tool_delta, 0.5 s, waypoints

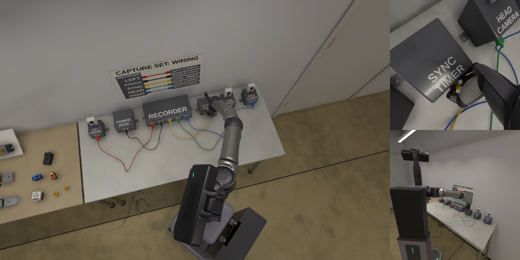R 94 1483 706, -63 76 -14, 74 65 19, 0, tips 13 31 89, 15 47 91, 5 37 53, -8 36 47. Base. Camera 1514, 1 93 38, 100 -1 0

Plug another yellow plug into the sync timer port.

R506497500500501499500t504518490i505480488m500500500r500500500 B500500500
